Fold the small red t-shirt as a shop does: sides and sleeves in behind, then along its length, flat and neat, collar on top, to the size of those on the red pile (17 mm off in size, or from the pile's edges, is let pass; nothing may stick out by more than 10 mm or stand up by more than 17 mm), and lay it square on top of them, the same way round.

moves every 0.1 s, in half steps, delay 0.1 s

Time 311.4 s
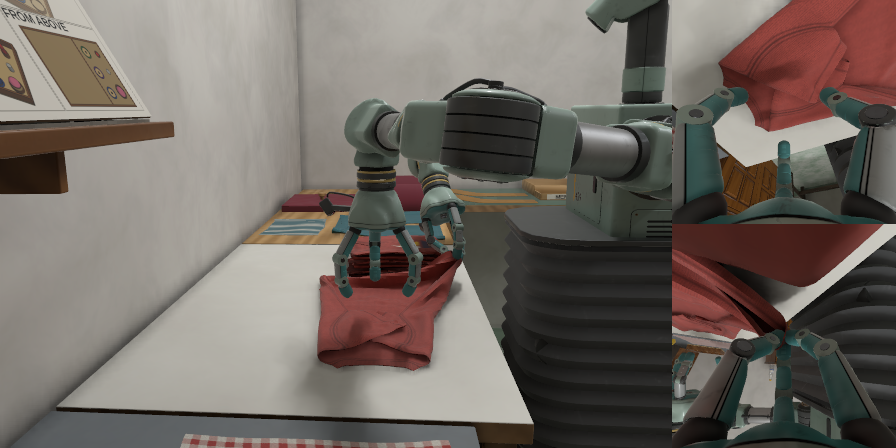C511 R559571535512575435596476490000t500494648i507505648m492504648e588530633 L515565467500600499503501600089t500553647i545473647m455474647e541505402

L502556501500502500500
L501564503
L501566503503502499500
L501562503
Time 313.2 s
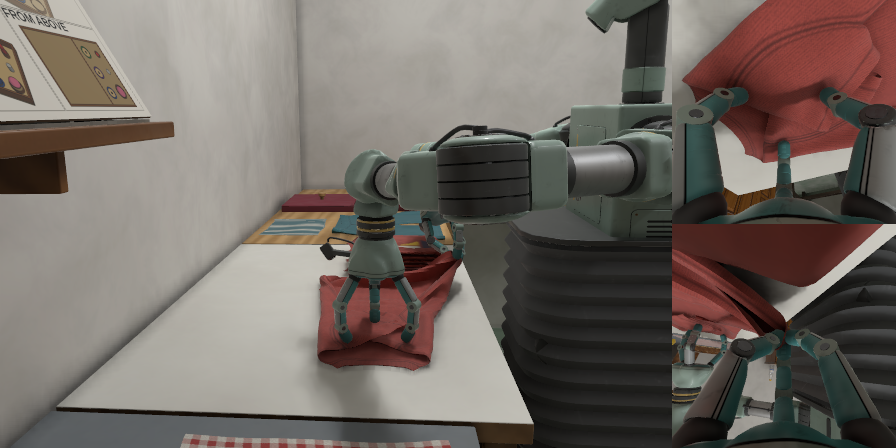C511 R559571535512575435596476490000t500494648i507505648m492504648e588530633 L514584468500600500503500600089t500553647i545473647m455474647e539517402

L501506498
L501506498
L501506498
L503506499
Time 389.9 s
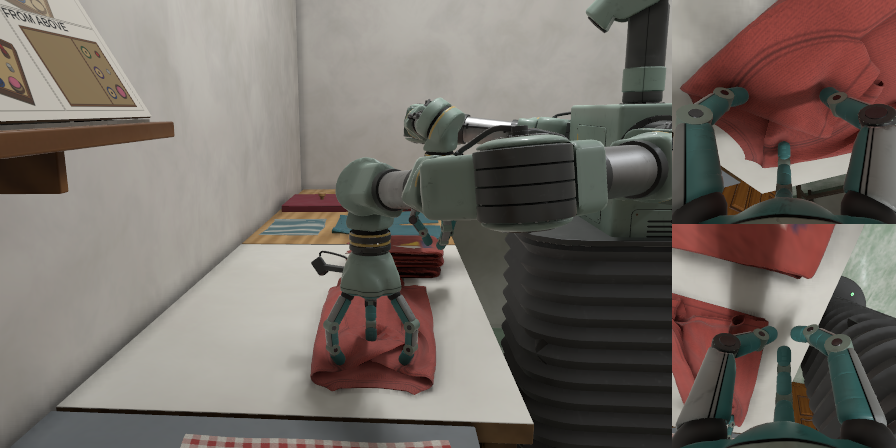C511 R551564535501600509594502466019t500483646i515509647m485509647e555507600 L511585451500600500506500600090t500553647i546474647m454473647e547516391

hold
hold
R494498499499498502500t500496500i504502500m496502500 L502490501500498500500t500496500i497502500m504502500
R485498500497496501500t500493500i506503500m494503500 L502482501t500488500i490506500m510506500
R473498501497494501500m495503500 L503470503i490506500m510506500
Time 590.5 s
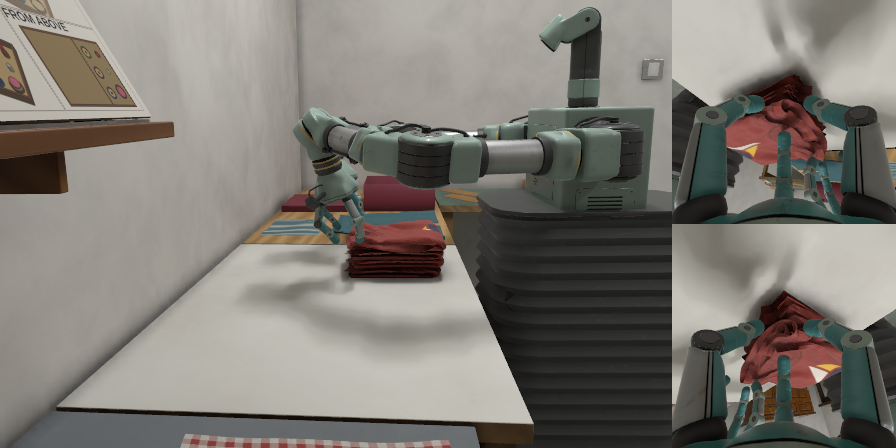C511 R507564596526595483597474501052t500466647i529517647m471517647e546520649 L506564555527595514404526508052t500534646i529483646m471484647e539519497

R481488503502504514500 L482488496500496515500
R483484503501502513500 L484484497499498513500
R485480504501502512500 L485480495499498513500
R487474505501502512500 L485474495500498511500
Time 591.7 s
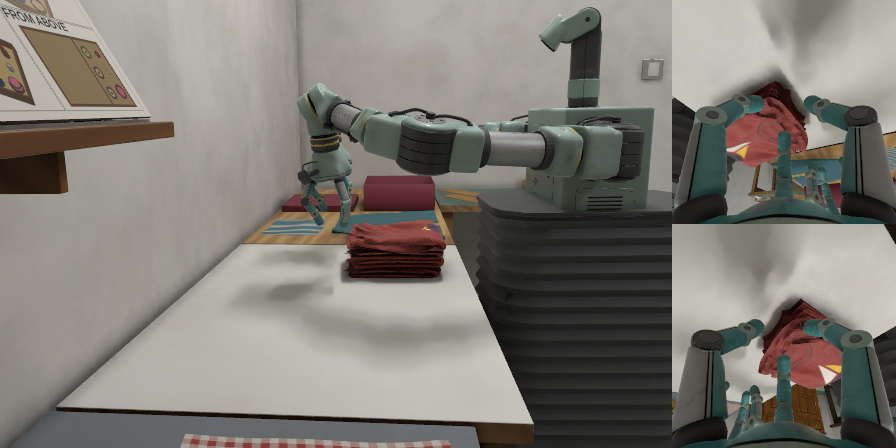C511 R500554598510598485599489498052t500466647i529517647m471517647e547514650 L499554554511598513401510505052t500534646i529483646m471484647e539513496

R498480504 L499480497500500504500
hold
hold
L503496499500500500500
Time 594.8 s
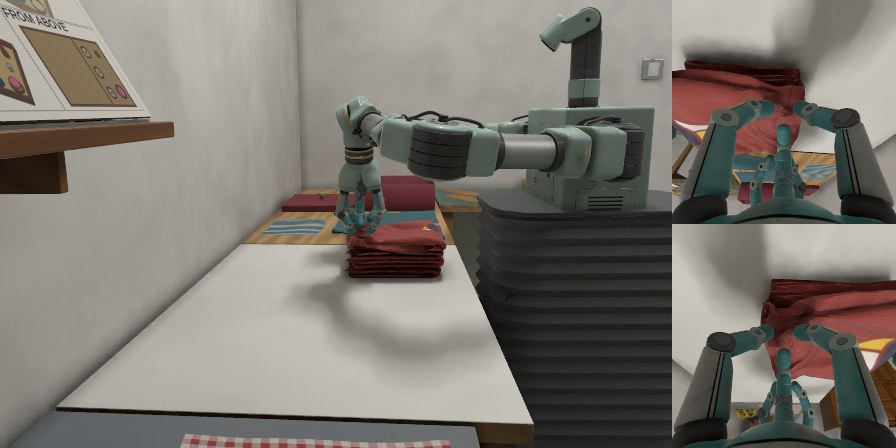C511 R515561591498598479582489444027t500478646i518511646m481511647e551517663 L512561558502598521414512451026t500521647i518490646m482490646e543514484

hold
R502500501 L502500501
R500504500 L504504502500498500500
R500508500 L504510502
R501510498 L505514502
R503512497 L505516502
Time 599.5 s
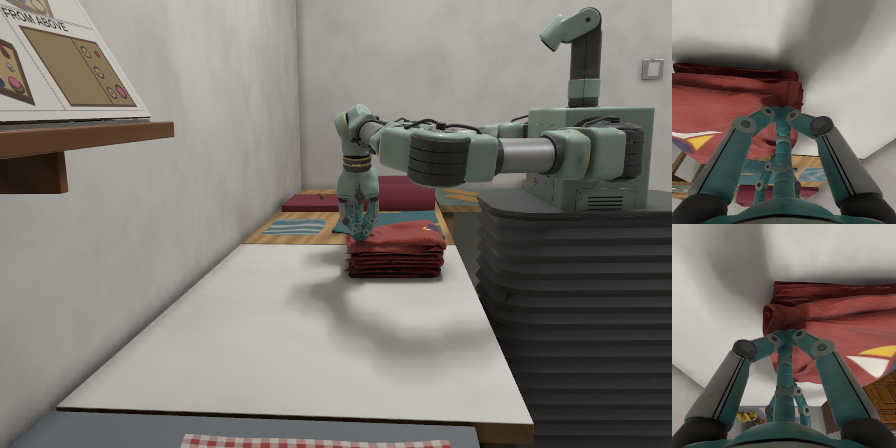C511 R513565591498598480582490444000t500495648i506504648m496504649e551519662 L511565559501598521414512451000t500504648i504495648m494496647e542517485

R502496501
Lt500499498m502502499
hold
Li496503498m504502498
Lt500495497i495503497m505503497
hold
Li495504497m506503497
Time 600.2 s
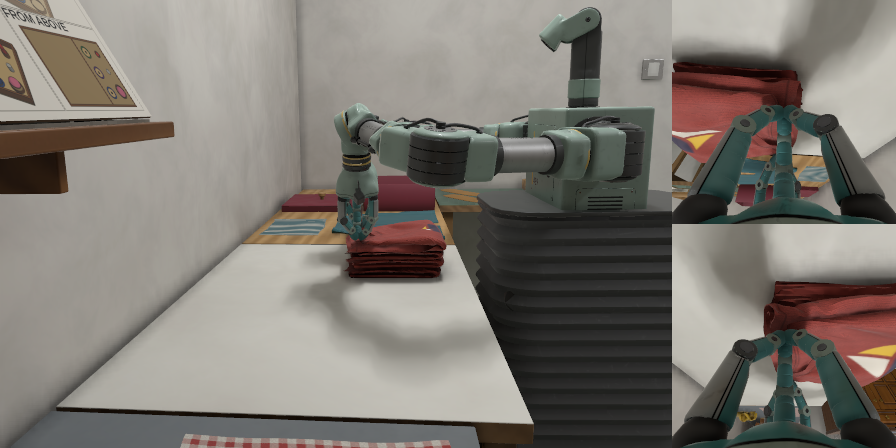C511 R513564591498598480582490444000t500495648i506504648m496504649e551519662 L511564559502598521414512451000t500507648i506496648m493496647e542517485

Lt500494497i494504496
Lm507503496
hold
hold
Lt500493497i493504496
Lt500494497
hold
Li494504497
Li494504496
hold
hold
hold
Lt500495497
Lm506503497
hold
hold
Lm506502497
hold
hold
hold
hold
hold
Lt500495497i495504497
hold
hold
hold
Lm505502497
Li495503497
hold
hold
hold
hold
Lt500496498
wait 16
Lm505502497
hold
hold
hold
hold
Li496503497
hold
R502496501498498499500t500525483i470482474m531480472 Lm504502498
R502494501498498495500t500514490i480488484m520487483 L503496499500500496500t500502499i501500499m499499499
R502492501496498489500t500493499i500500495m500498494 L503494499502500490500t500511499i510495500m491494500
R502490501497500483500t500486499i512507498m487506497 L502490501503500484500t500515499i515492500m486492500
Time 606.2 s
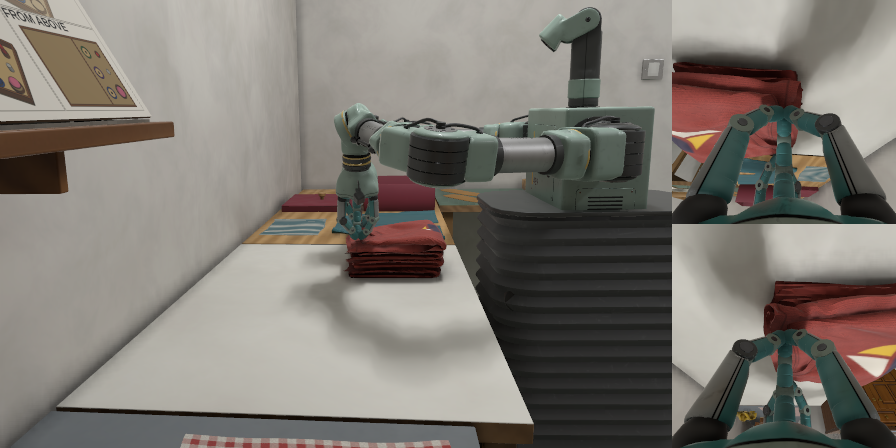C511 R513564591499598479582489444000t500494648i506503648m495504648e551519662 L511564559502598521414513451001t500509647i507496647m492496646e542517485

R500488500496500481500i513508500m486507499 L500488500503500479500t500514500
R500488500495500476500t500489500i511507501m488507501 L500488500502500477500t500507500i508496500
R500488500494500473500 L500488500502500475500i502499500m497498500
R500490500493500471500 L500490500503502473500
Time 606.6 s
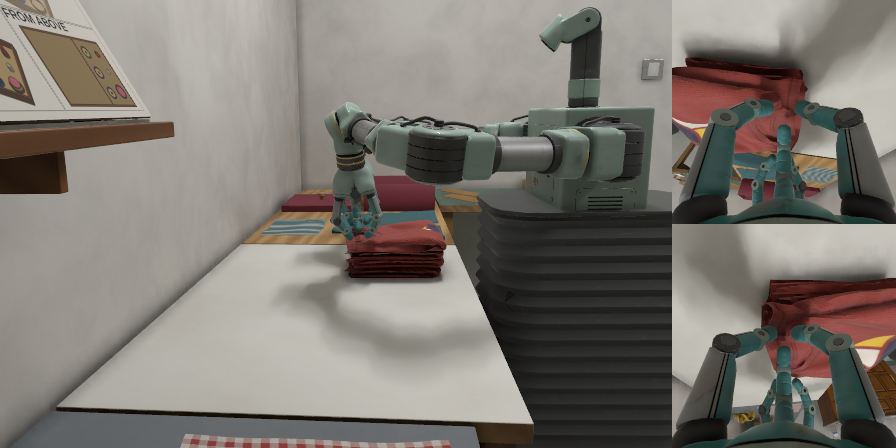C511 R513563591510597477581479445024t500480647i518510646m483510646e550517659 L511563559513597522416522451031t500523646i520489647m480488647e541515487

R500492500493500471500 L500492500504502471500m501500500
R499494502493500471500 L500494500505502469500t500499500
R500496500493500471500 L501496498504500471500
R501496503493500473500 L500498500503500473500i499500500m501501500
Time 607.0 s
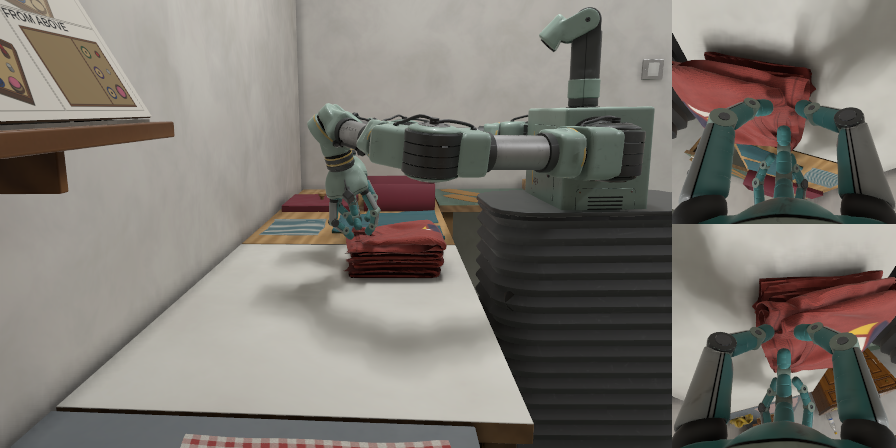C511 R513562591523594474577466445027t500478647i519511646m481511646e549517656 L511562559526594524419534452030t500523646i520489647m480488646e540515490

R502498501494500475500 L500500500503500477500
R502504501496500481500 L500504500504500482500
R502508501498500486500 L502508501501500487500
L503508499501500492500
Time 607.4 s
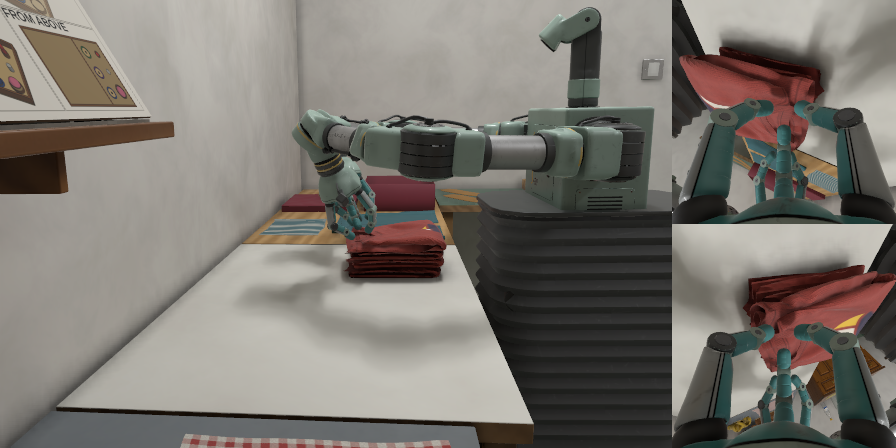C511 R513562591536588471571453447028t500478647i519511646m481511646e547517652 L511562559539588526425547453028t500522646i519489647m481489646e539516495

R503504499
hold
hold
hold
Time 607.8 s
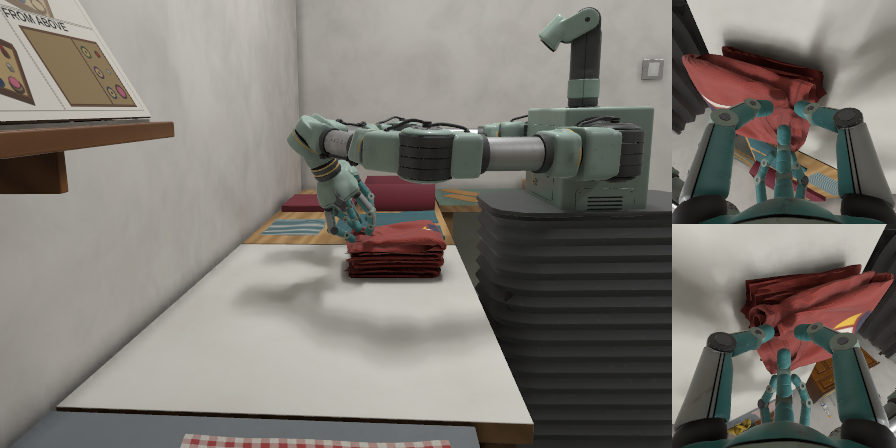C511 R513563591539587471569451447028t500478647i519511646m481511646e547517651 L511563559541587526426549453028t500522646i519489647m481489646e539517496

R503500499 L503500499
R504504500 L505502498
R505508498 L506506496
R507510499500502500500 L509508495
R508510497 L509510495
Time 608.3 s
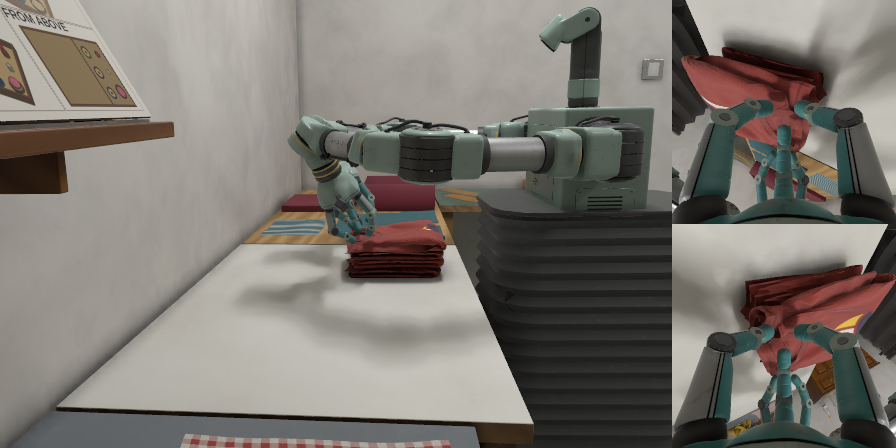C511 R513564591539587471569451447028t500478647i519511646m481511646e547518651 L512564559541587526426549454028t500522646i519489647m481489646e539517495

R510512498 L511512496
R510512498 L511512496
R510512498 L511512496499500502500
R508510497 L509510495
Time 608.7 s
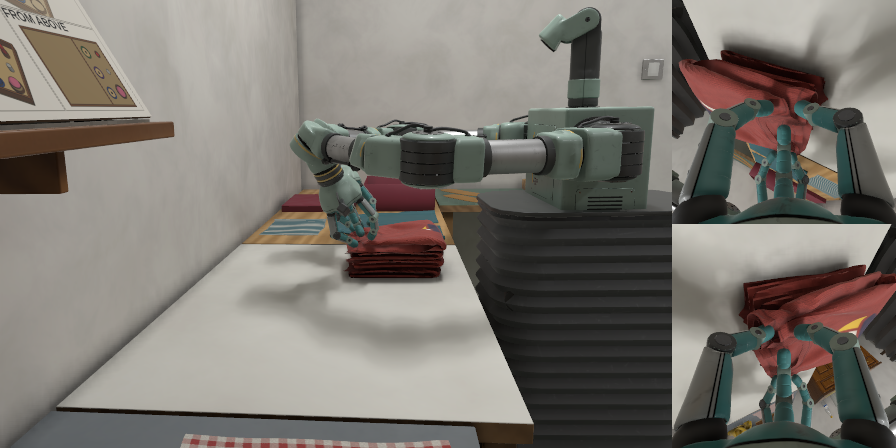C511 R514566591539587470569451446027t500478647i519511646m481511646e547520652 L513566558541587526426549454028t500522646i519489647m481489646e540519493

R506508496 L508506497t500499500i497502499m503502499
R506506496 L507504499t500495498i493504497m507504497
R508502497t500499500 L508500501t500494498i491505496m509505496
R511502496 L510500502i494504497m506503497
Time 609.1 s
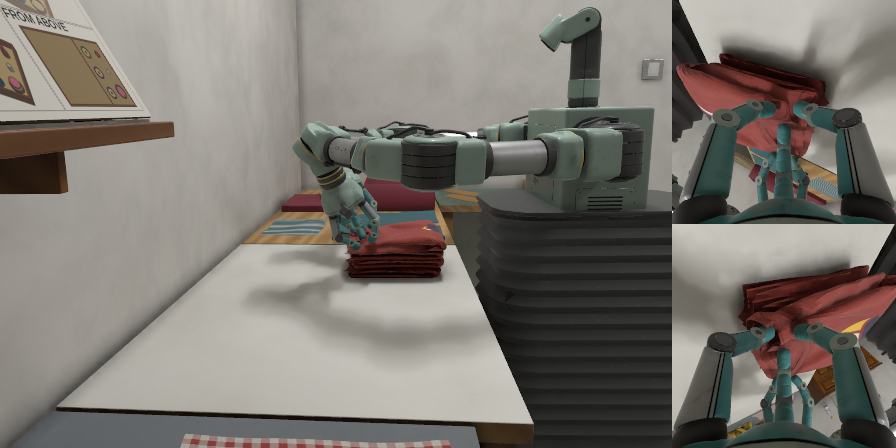C511 R515568590538587470569451446027t500479646i519511646m481511646e547521652 L514568558540588526426548453020t500520645i515491645m485491645e540520492

R511502494 L512498503t500499500i498501500m502501500
R512502492t500498501 L512500503t500501501i502499502m499499502
R512502492 L511498505t500502501i503498502m497499502
R512502492 L511500505
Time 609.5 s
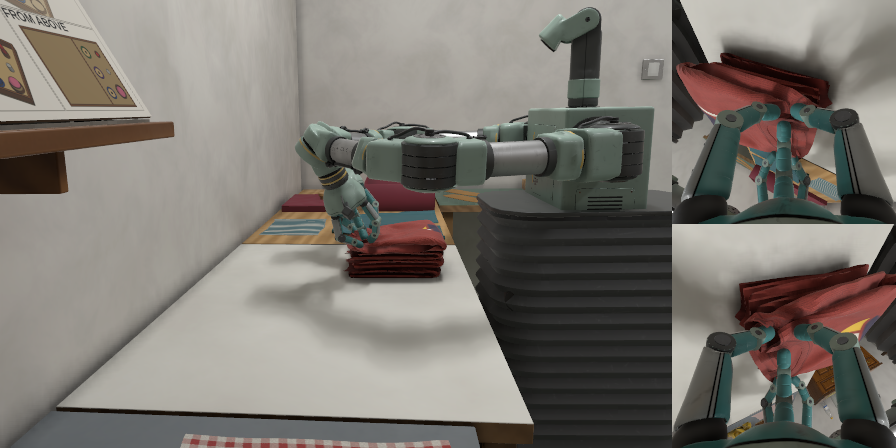C511 R516568590538587470569452446027t500479646i519511646m481511646e547521653 L515568558540588526426548453016t500518645i513493645m487493645e540520492

R511502494t500497501 L509498504t500501501i502499501m498499501
L507498503
Lt500501501m499499501
Rt500497502 Li501499501m499499501
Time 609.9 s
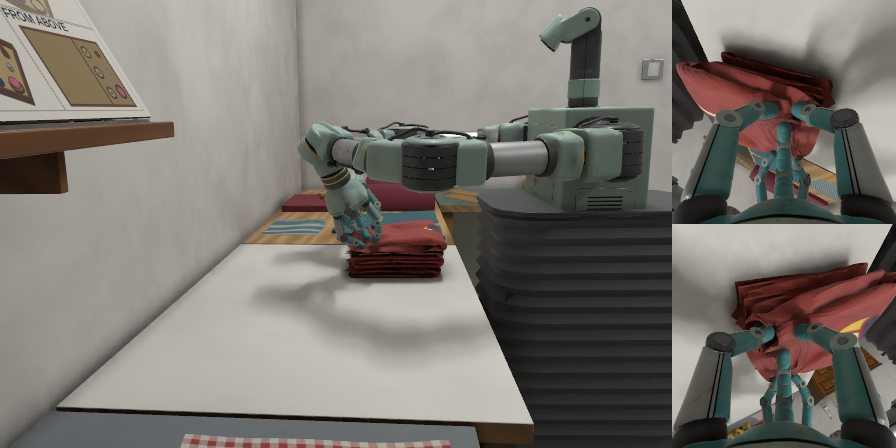C511 R517568589538588470569452446027t500478646i519511646m481511646e547521653 L516568559540588526426548453019t500519646i514492645m486492646e540520492

hold
hold
R505502498500500500500
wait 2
R499502502
R495504506
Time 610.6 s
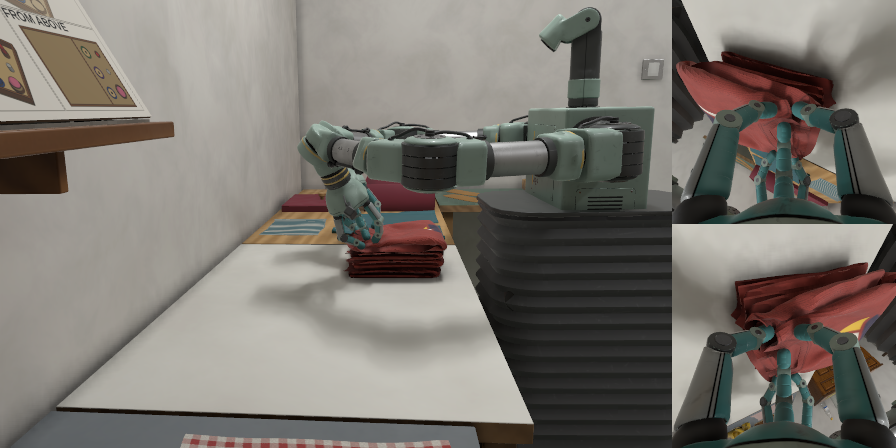C511 R517568589538588470569452446027t500479647i519511646m481511646e548521653 L516568559540588526426548453020t500519646i515491646m485491646e540520492

R489502510
R488498512t500496502
R489494510504502502500t500494502
R494490508506500507500
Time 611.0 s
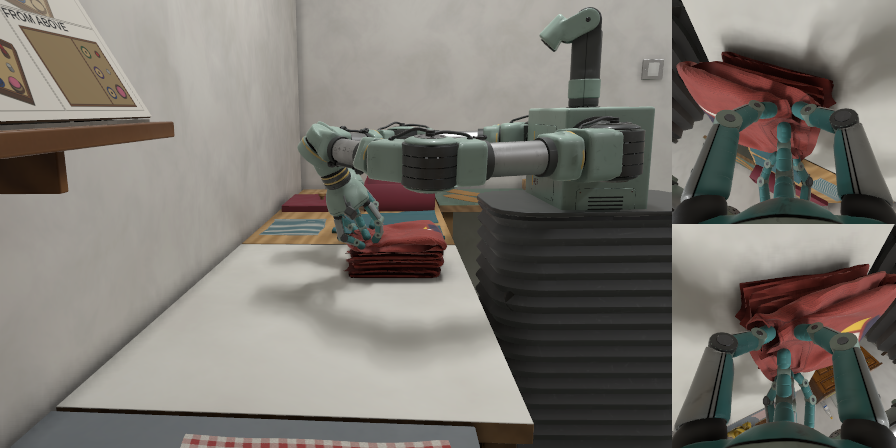C511 R515568590538587470569452447026t500480646i519511646m481511646e547521652 L516568559540588526426548453020t500519646i515491646m485491646e540520492

R498490504509500510500t500494502
R504488502508500512500
R505486498510500513500
R505484498510500513500t500498500
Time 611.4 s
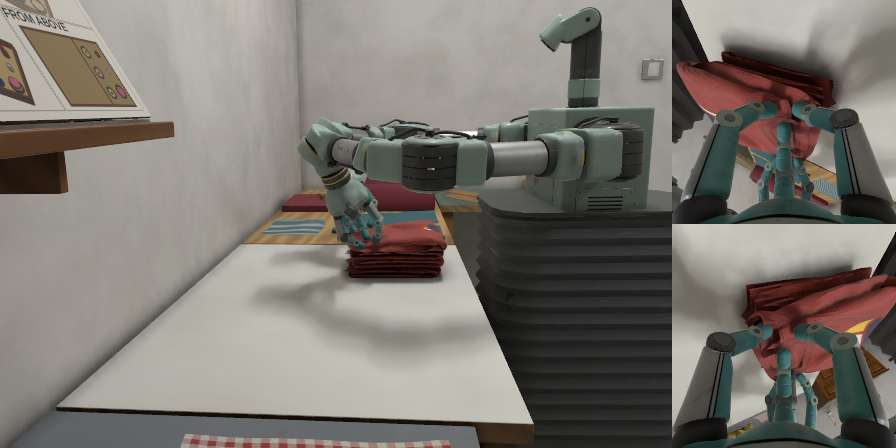C511 R514567591534590474571457445030t500475648i519511646m481511646e547519653 L516568559541588526426548453020t500519646i515491646m485491646e540520492

R508484497510500513500t500500499
R509484495510500511500t500503498
R511486494509500510500
R510486493507500510500t500503499
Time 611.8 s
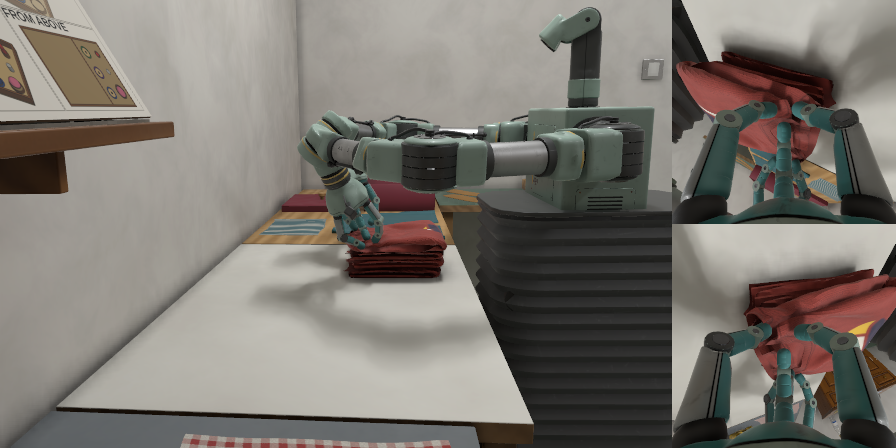C511 R515564590527594479574466442029t500476647i519511646m481511646e548516653 L516568559541588526426548453020t500519646i515491646m485491646e540520492

R510488493505500509500
R510490493506500507500t500501500
hold
hold
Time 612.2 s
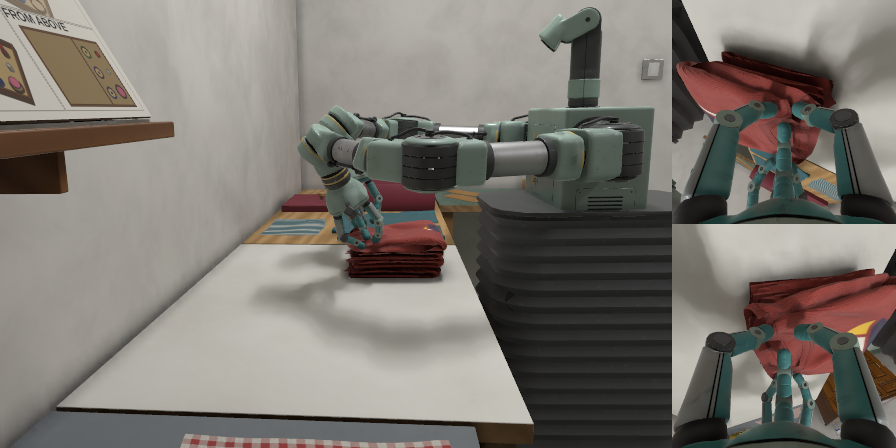C511 R516563590524595481575470441028t500478646i519511646m481511646e548515654 L516568559541588526426548453020t500519646i515491646m485491646e540520492

hold
hold
R504498500
R507500499
R509502495
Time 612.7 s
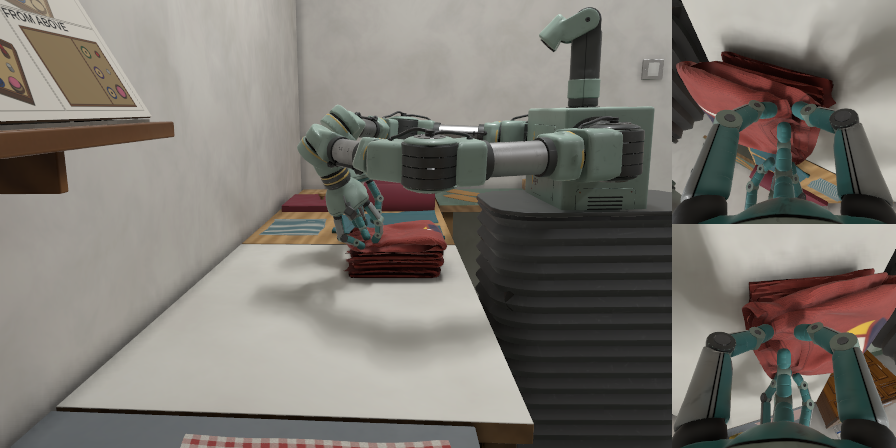C511 R516563589523596482575471441028t500478646i519511646m481511646e548514653 L516568559541588526426548453020t500519646i515491646m485491646e540520492

R511504494
R511506494
R511508494
R509510495
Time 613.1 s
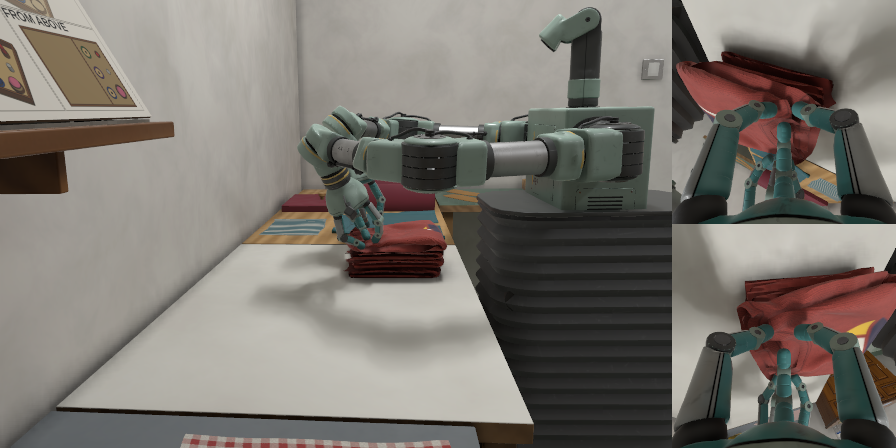C511 R518564588523596482575471441028t500478646i519511646m481511646e548515654 L516568559541588526426548453020t500519646i515491646m485491646e540520492

R509510495
R508510497
R507510499
R504508500499500502500
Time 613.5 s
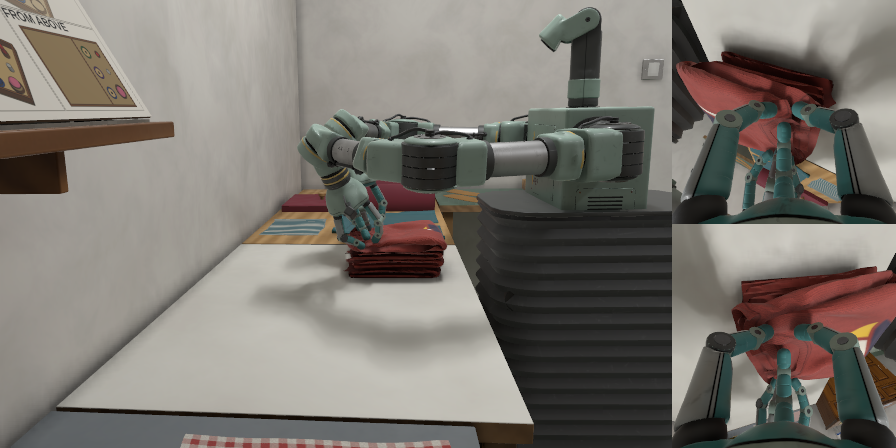C511 R519566588523596482575471441028t500478646i519511646m481511646e548516654 L516568559541588526426548453020t500519646i515491646m485491646e540520492

R504508500
hold
hold
hold
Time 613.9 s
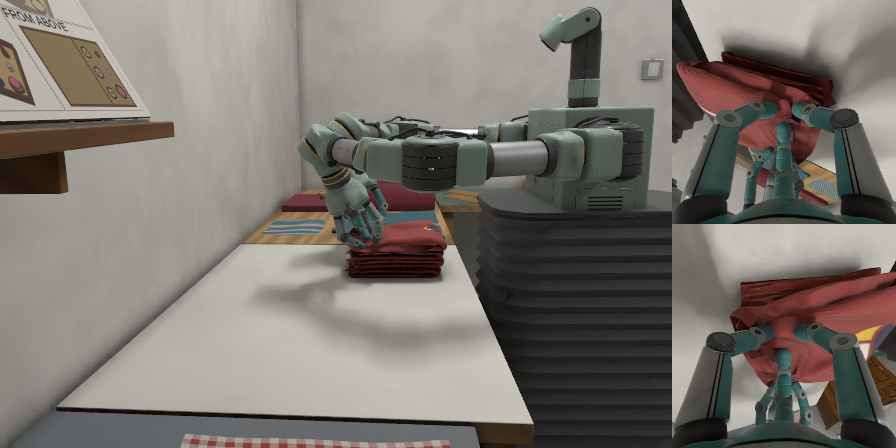C511 R519568588523596482576471441028t500478646i519511646m481511646e548517654 L516568559541588526426548453020t500519646i515491646m485491646e540520492

R502498501
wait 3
R503498499503500503500
R503500499506500507500
R503500497509500510500
R503502497511500514500
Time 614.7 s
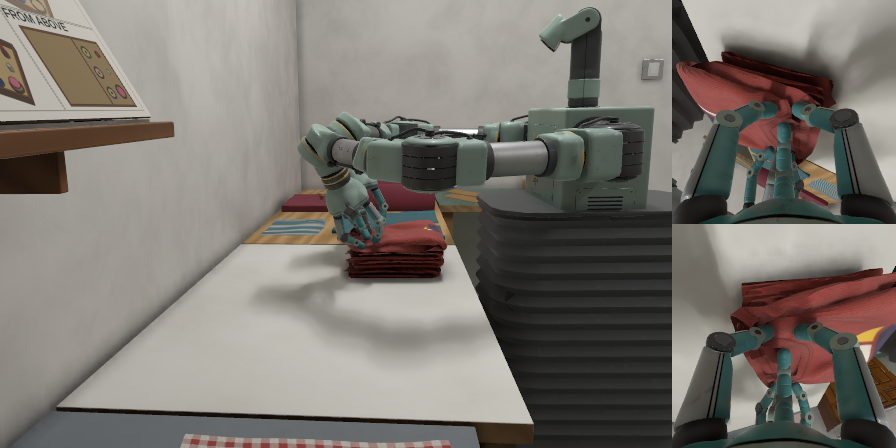C511 R519568588520597484576474441028t500478646i519511646m481511646e548517654 L516568559541588526426548453020t500519646i515491646m485491646e540520492

R503502497511500514500
R503502497511500514500
hold
hold
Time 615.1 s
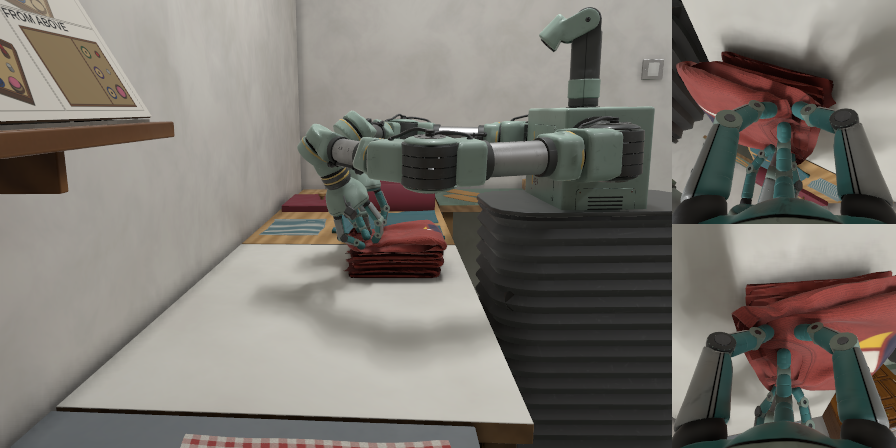C511 R519569587514598489578482440028t500478646i519511646m481511646e548516654 L516568559541588526426548453020t500519646i515491646m485491646e540520492

hold
hold
R504500502t500504500i497498500m503498500 Lt500498499i498501499m502501499
R504500502501500503500i496498500m504498500 L504498502501500498500t500491497i490506495m510506495
R501500503t500504500m504498500 L502498501t500484492i481511488m519511488
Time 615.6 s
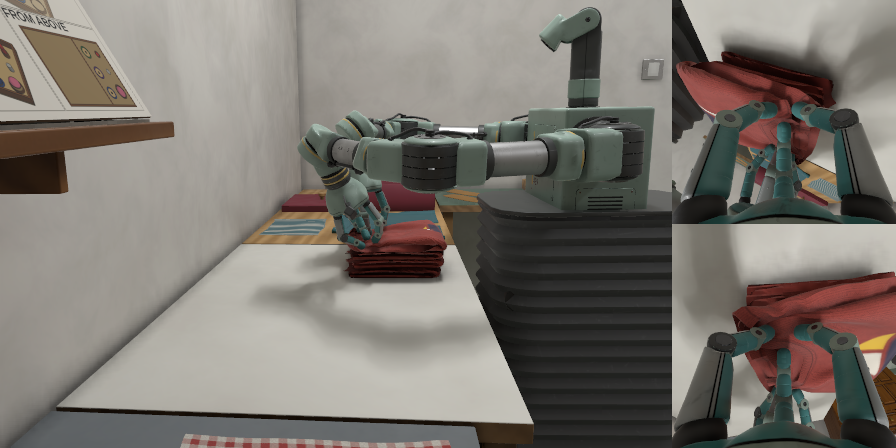C511 R519569587513599490578484439023t500481646i518510646m483510647e548516653 L516568559541588526426548453015t500517645i513493645m487493645e540520492

R498500504t500505500i496498500m504498500 L502500501t500480489i476514483m524514483
Ri496497500m504498500 L499500497t500485492i480511486m520511486
R498500505t500505500i496497500m504497500 L497502497
R496500505t500505500i495497500m505497500 L495502496
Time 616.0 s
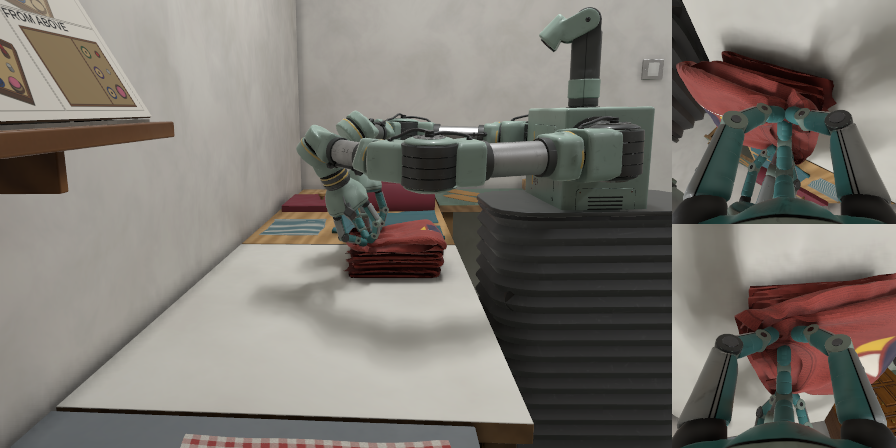C511 R518569588512599491578485439015t500485647i514509647m487508647e548516654 L516568559541587526426549454002t500510643i508497642m492496643e540520492

R495500506t500505500i495496500m505497500 Lt500486492
R495500506t500505500i494495499m505497500 L497502497i480510486m520511486
R495500506t500505500i494494499m506497500 L497502497
R495502506t500506499i498497498m506496499 L495502496t500485492
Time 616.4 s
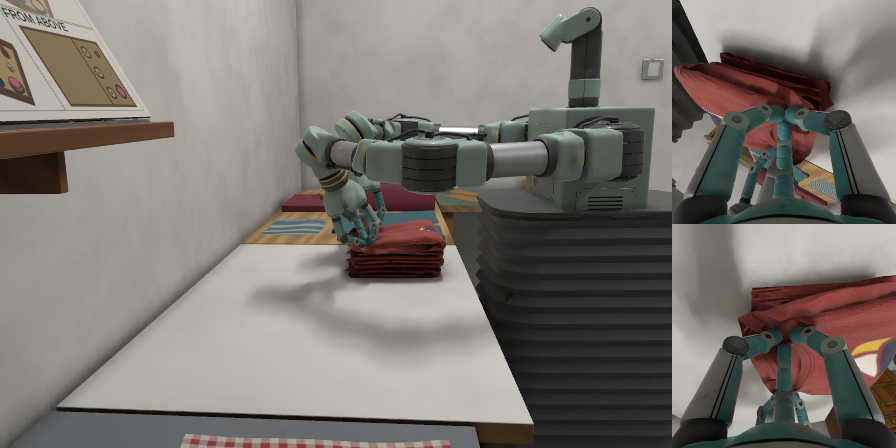C511 R518569589512599491578485439009t500490647i512509648m490506648e548516654 L515569558541587526426549454002t500510643i508497643m492496643e540521492

R493502506t500507499m507495498 Lm521511485
Rt500507499m503497498 L497500497i480510485
R496502505t500506497i492493496m509493495 Lt500485491i479511485
R498502505t500514491i481487489m521486486
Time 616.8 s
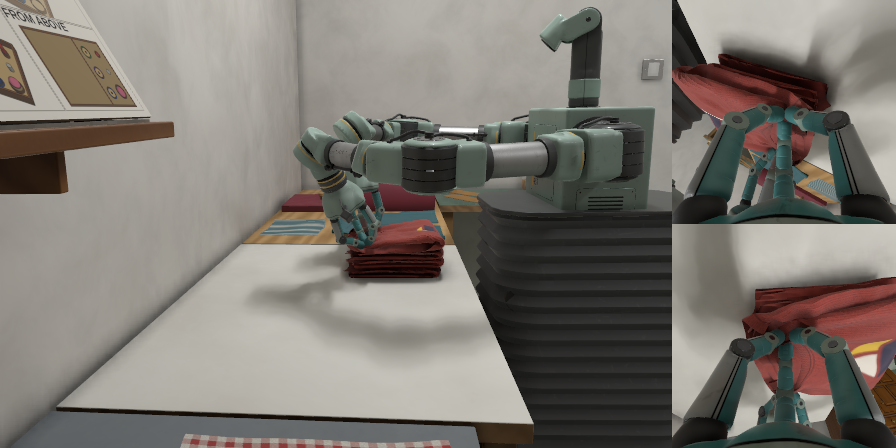C511 R517569589512599491578485439006t500493648i511509647m491508649e548516654 L514569558541587526426549454002t500510643i507497643m492496643e540521493

Rt500521485i472482480m530480476
Rt500524484i471481477m532479473 Li479511484m522512484
Lt500485491
hold
Ri472483478
L502498501
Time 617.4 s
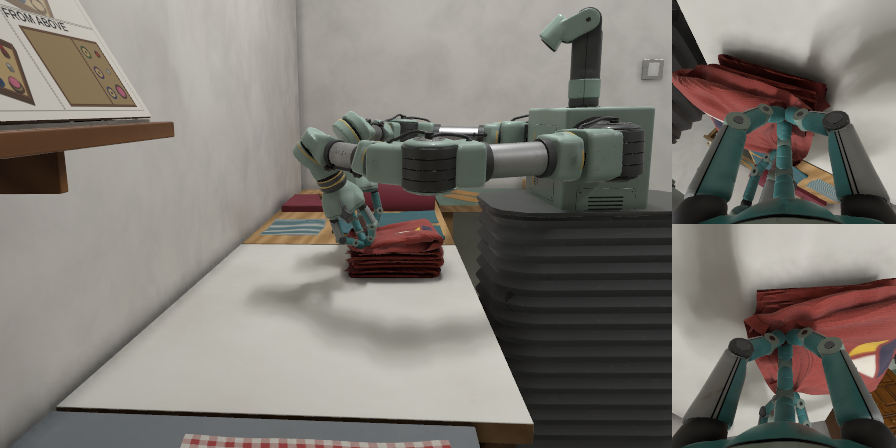C511 R516569589512599490578485439003t500493647i509506647m492507648e548516654 L514569558541587526426549453001t500509643i507498643m492496643e540521493

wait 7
R499500502 L500496500
R498498504 L500492500499500502500
R498494504 L497488501
R498490504 L497486501
R498486504 L497484501
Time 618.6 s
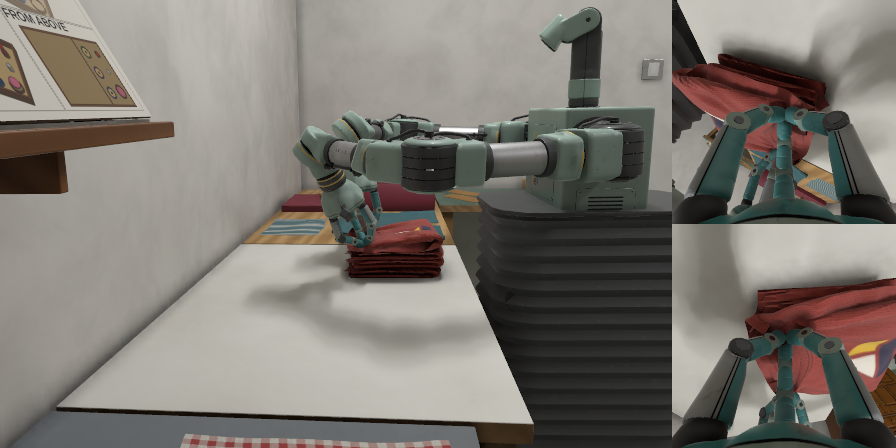C511 R516569590512599490578485439003t500493647i509506647m492507648e548516654 L514569558541588526426548453001t500509643i506498643m492496643e540521493

R498486504 L497484501t500485491
R499486502 L500484500
R502488501 L500486500
R502490501
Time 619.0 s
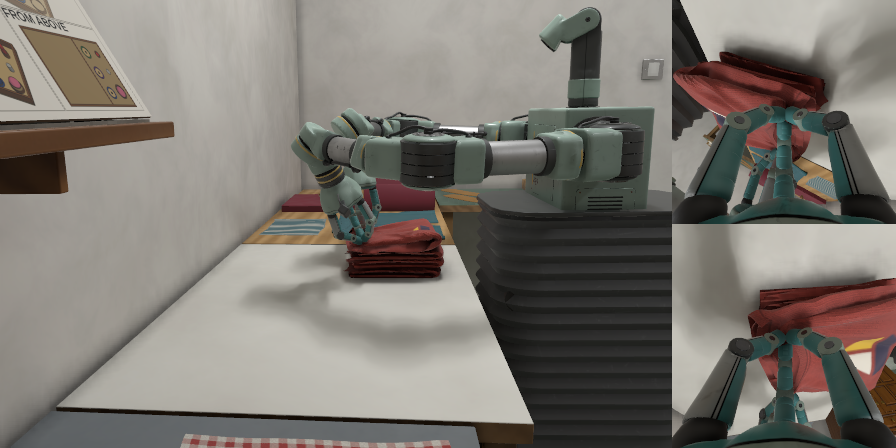C511 R515567590512599491578485439003t500493647i509506647m492507648e548515654 L513567558541588526426548453000t500509643i506498643m492496644e540519493

hold
hold
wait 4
R502494501 L500496500
R499492502499498497500 L498496499
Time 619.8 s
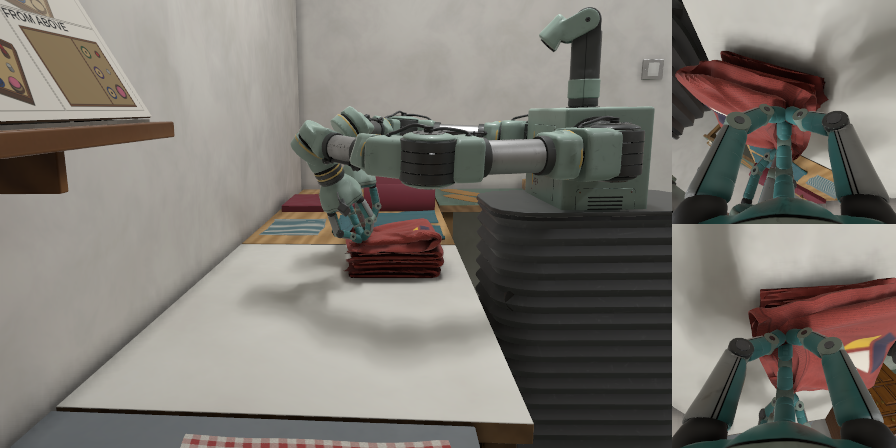C511 R515566590512599491578485439002t500493647i509506647m492507648e548514654 L513566558541588526426548453000t500509643i506498643m492495644e540519493

R497492503 L496496498
R494494504 L494496499
R491496505500500500500 L492496499
R491496505 L489496500
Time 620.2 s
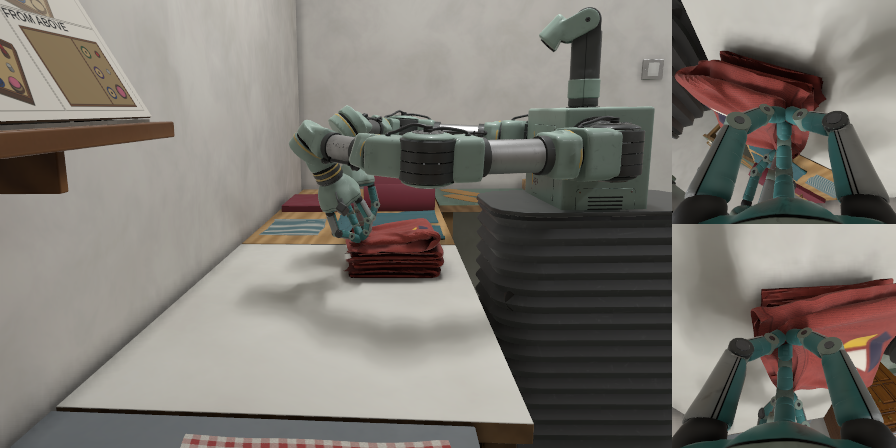C511 R515566590513599490578484440002t500493647i509506647m492507648e548514653 L512566558541588526426548453000t500509643i506499643m492495644e539518494

R491496505 L489496500
R491496505 L491496500
R491496505 L491496500
R494496504 L494496499
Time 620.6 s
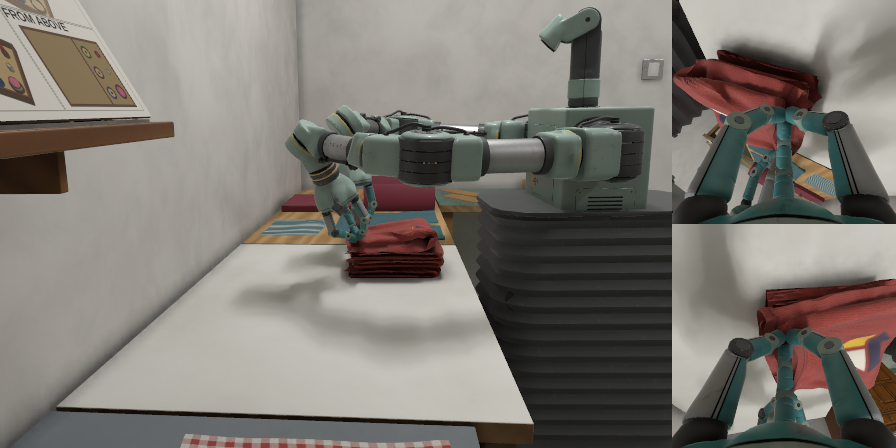C511 R513565591513599490578484440002t500493647i509506647m492507648e548514653 L510565558541588526426548453000t500509643i506499643m491495644e539518496

hold
hold
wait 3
R499498502 L501496498498500499500
R498500504501500503500
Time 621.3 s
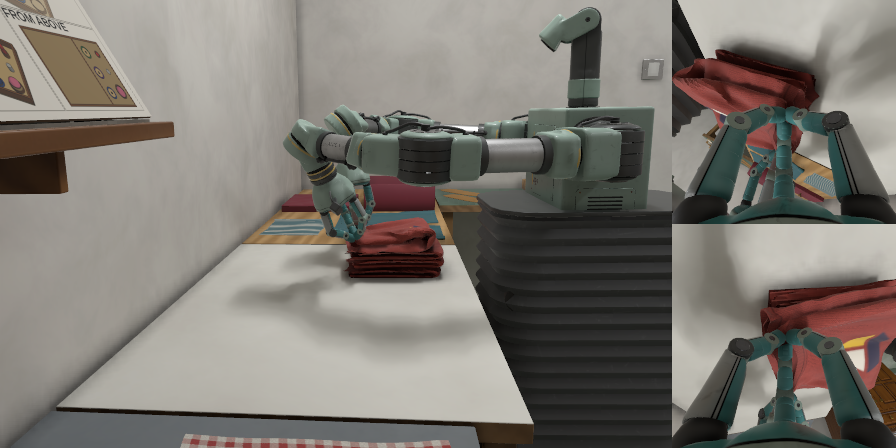C511 R512565591513599490578484440002t500493647i509506647m492507648e548513653 L509565558541588526426548453000t500509643i506499642m491495644e539518497

R496500505 L501498498
R494502504 L501500498
R493502506 L502500496500500500500
R491502505 L500500496
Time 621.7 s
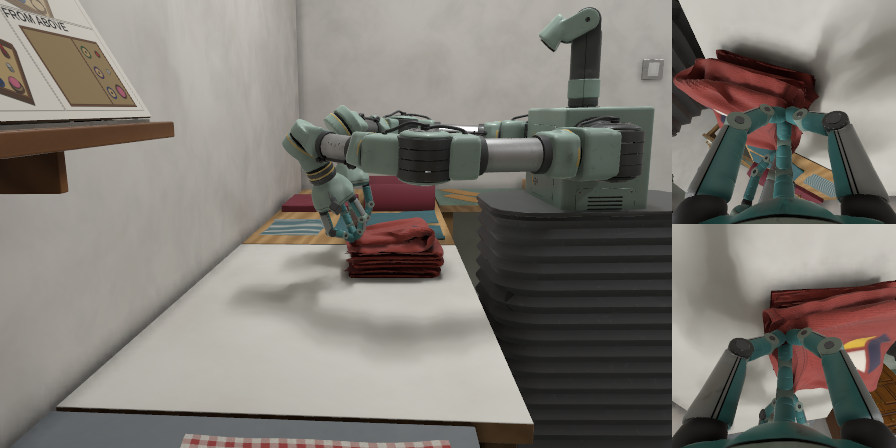C511 R511566592512599490578485440002t500493647i509506647m492507648e547514653 L509565558541588525426548453000t500509643i506499642m491495644e539518497

L500500496
R494500504
hold
hold
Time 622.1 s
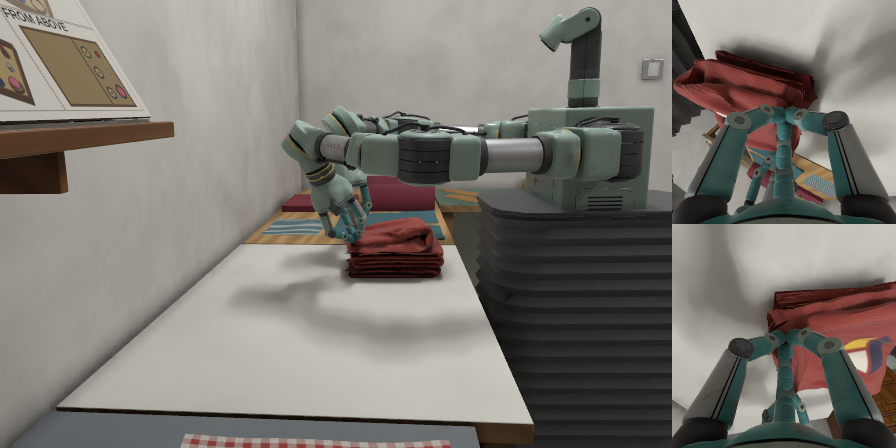C511 R510566592512599490578485440003t500493647i509506647m492507648e547514652 L508566558541587525426548453000t500509643i505499642m491495644e539518497

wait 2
Rt500523485i473483478m531480474 Li481509486
Rt500514490i481488486m522485483 L503498499502500501500t500492495i488505492m515509490
R502498501t500497497i498497496m504496494 Lt500504500i503497500m501500498
Rt500485500i510505500m490504498 L503496497t500513503i513491504m490494502
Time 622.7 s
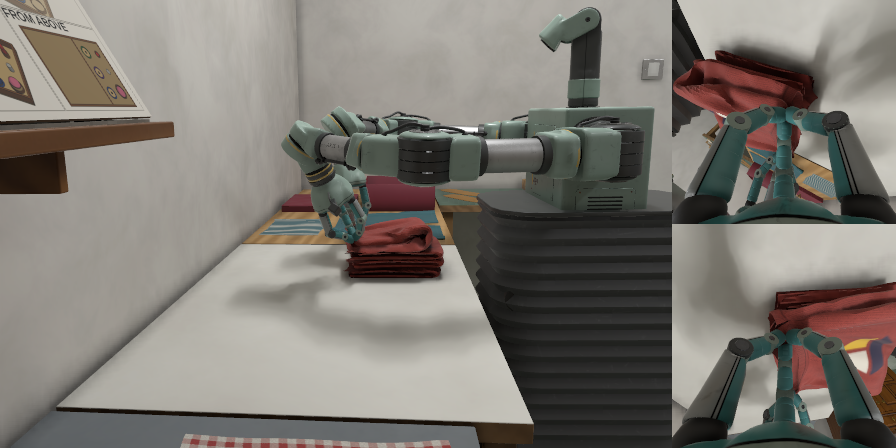C511 R509566592512599490578485440003t500492646i509505646m491506648e547514652 L508566558541587526426549453001t500509643i506499642m491495644e539518497

Rt500484500i512507500m488506498 L505494498t500515504i515489505m488493503
R503496499t500485501i513508502m487507500 Li513491504m489493503
Rt500495500i506503501m493504501 L505492502t500504501i506496501m495497502
R503494499m498501501
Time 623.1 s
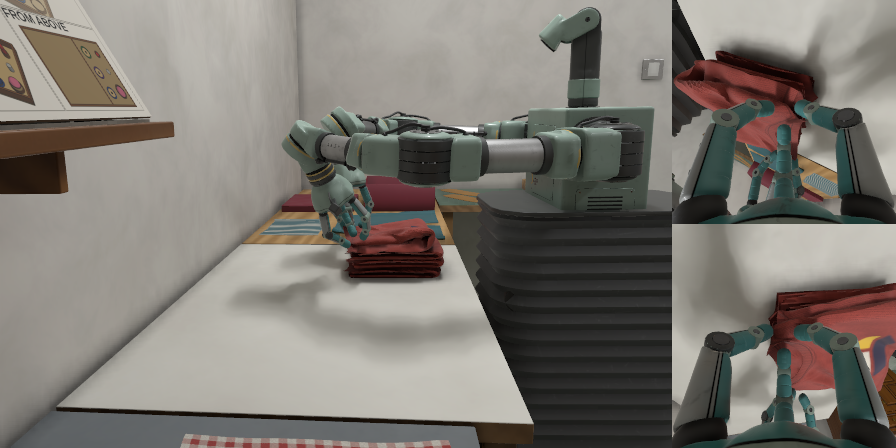C511 R509566592512599491578485440031t500476646i520512646m480511646e547514652 L509566557541587526426549453030t500524647i519489647m480489646e539518497

Rt500502500i499499500 L504494502
R503494499
L504496500
L504496500
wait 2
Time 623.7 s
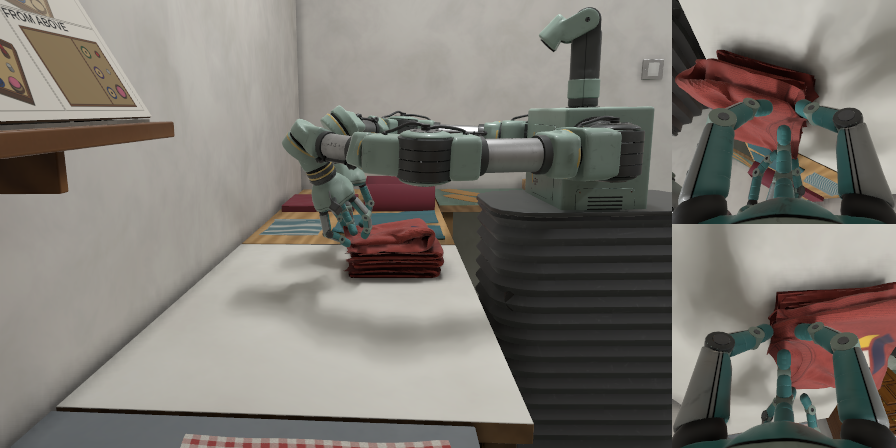C511 R509566592512599491578485440030t500477646i520511646m480512647e547514652 L509565557541587526426549453031t500523647i520488646m480488647e539518497

hold
R504492502501500498500t500491500i508505500m493504500 L502490501t500508500i507496500m493496500
R504484500t500485500i513508500m487507500 L504482500t500515500i513493500m487493500
R506478501 L504472500t500513500
R506472501 L505468498
R505472502m497502500 L506468496
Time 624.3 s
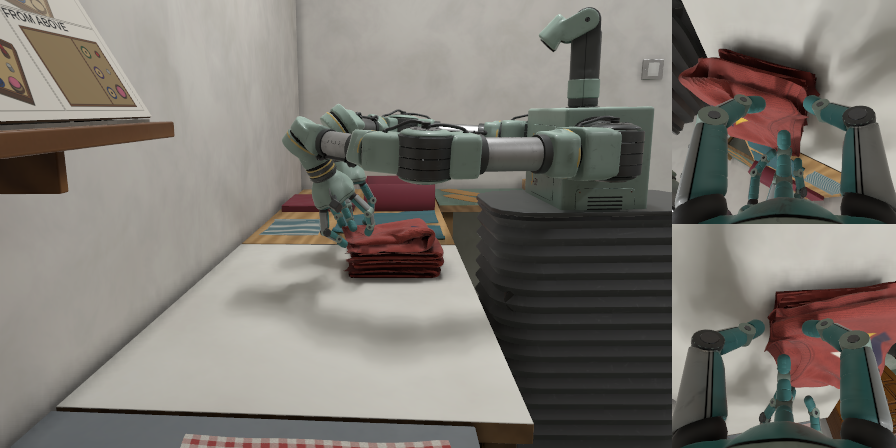C511 R510564592513599491578484440054t500464647i530517647m470517647e547513652 L509563558541587526426549453054t500536647i530483647m470483647e539517496

R506472505 L507470494
R508472506 L509474495498502504500
R511474505499500502500 L513476495496502509500
R516476507498498504500 L517478492494502513500
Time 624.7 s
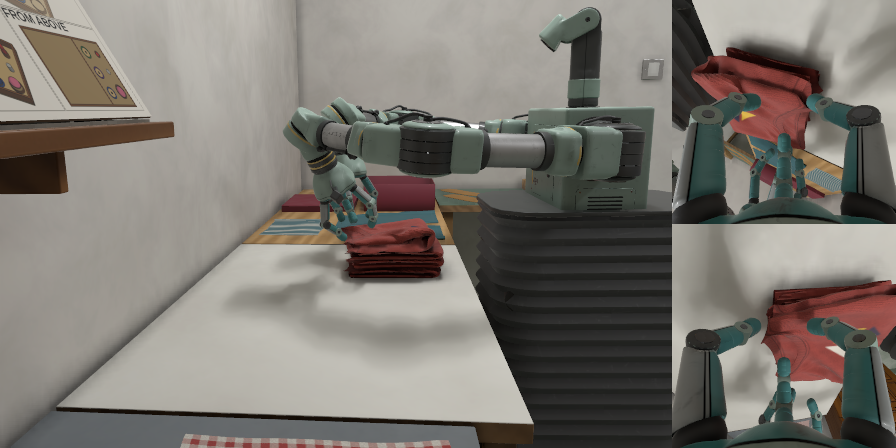C511 R510560593513599491578484440060t500462646i533519647m467519647e548509652 L510559557540588526426548454060t500538647i533481646m467481647e539513495

R522476510500498504500 L521478492495502515500
R528476515500496504500 L525480489494504517500
R534476517500496504500 L529482489494504517500
R540480518499496506500 L532484488492504518500
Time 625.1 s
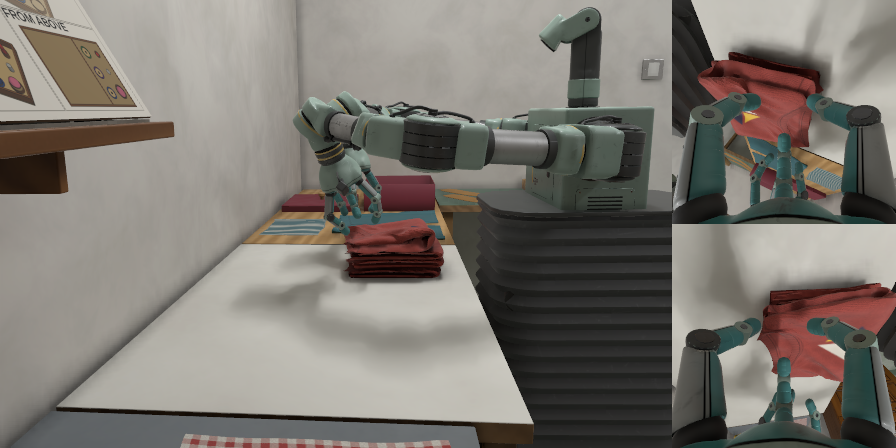C511 R513557594511599491579486440060t500462646i533519647m467519647e549508655 L512556556535591523422542453060t500538647i533481646m467481647e540511492

R544482520499496506500 L534486487494502519500
R545486518501496507500 L534488487494502519500
R545488518502496505500 L537490486494502517500
R542492514502496505500 L537492486493504516500
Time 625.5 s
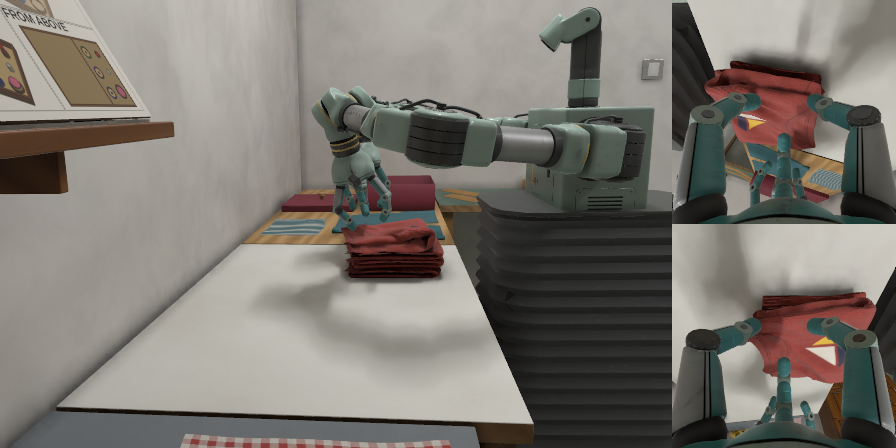C511 R519554597507599491581489442060t500462646i533519647m467519647e552505662 L517554553524595519417531453060t500538647i533481646m467481647e543509485

R542494514500496504500 L538494488493504516500
R540496513500496504500 L538496488493502516500
R538498513500496504500 L538498488493502516500
R537498510502496505500 L538498488493502516500
